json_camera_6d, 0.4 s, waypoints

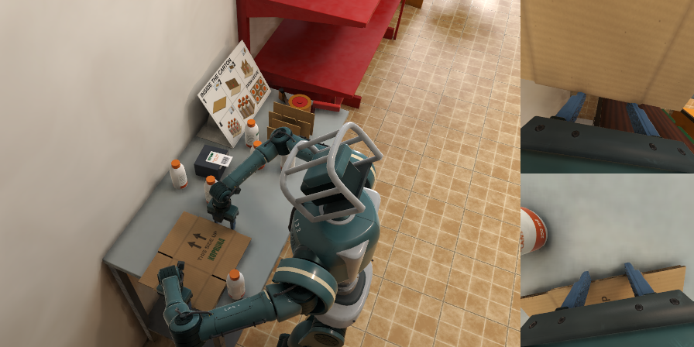R -139 197 1833, 2 62 78, 91 32 -28, 61. L -287 460 1650, 0 64 77, 91 32 -28, 71. Base. Camera 2432, -1 -63 -78
{"right": {"position": [-0.139, 0.197, 1.833], "rotation": [0.423, -0.713, 0.559, 0.906, 0.320, -0.276], "gripper": 0.061}, "left": {"position": [-0.287, 0.460, 1.650], "rotation": [0.423, -0.696, 0.580, 0.906, 0.322, -0.275], "gripper": 0.071}, "base": [0.000, 0.000, 0.000]}

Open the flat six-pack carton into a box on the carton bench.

{"right": {"position": [-0.141, 0.196, 1.825], "rotation": [0.418, -0.709, 0.568, 0.908, 0.317, -0.273], "gripper": 0.061}, "left": {"position": [-0.286, 0.458, 1.651], "rotation": [0.424, -0.701, 0.574, 0.906, 0.323, -0.274], "gripper": 0.071}, "base": [0.000, 0.000, 0.000]}
